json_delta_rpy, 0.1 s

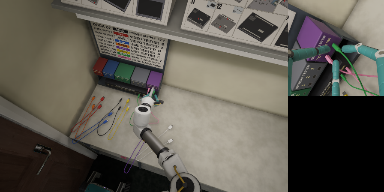R 794 -205 177, 79 3 -62, -62 -2 -79, 28, tips 0 -20 199, 18 10 199, -18 10 199. Base. Camera 300 -313 1097, 44 15 -88, 34 -94 1

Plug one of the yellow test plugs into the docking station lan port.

{"arm": {"position": {"x": -13.4, "y": 3.0, "z": 2.5}, "grip": 0.14, "thumb": {"thumb_x": 0.0, "thumb_y": 2.1, "thumb_z": 0.0}, "index": {"index_x": -2.2, "index_y": -1.6, "index_z": 0.3}, "middle": {"middle_x": 1.8, "middle_y": -0.8, "middle_z": 0.0}}}
